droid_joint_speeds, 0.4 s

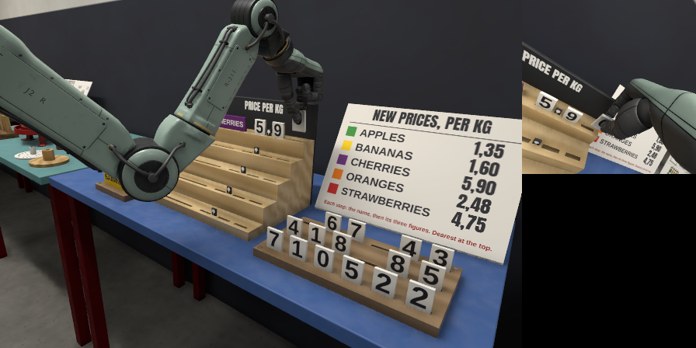R joints 7 39 108 13 -98 -8, 746 -16 253, 23 4 -97, 96 15 23, 0, tips 19 46 149, 22 67 151, 8 53 82, -13 49 72. Torso joints 558. Base. Camera 189 -633 369, 56 77 -31, 81 -58 2

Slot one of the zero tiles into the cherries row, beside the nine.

[-0.07, -0.06, -0.03, -0.06, 0.10, 0.02, 1.00, 0.000, 0.000, 0.000, 0.000, 0.000, 0.000, 0.000, 0.000, 0.000, 0.000, 0.000, 0.000, 0.000, 0.000, 0.000, 0.000]
